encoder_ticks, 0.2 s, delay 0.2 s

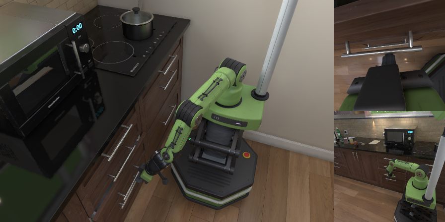R joints 19 87 -4 72 23 2 65, 453 -303 19, 12 -52 -84, -99 -7 -10, 0. Torso joints 50. Camera 1022 69 1142, -66 -26 -70, -36 93 -1
2259,3042,1999,2871,2311,2071,2788,0,50

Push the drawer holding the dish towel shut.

2266,3048,1991,2851,2312,2082,2780,0,51
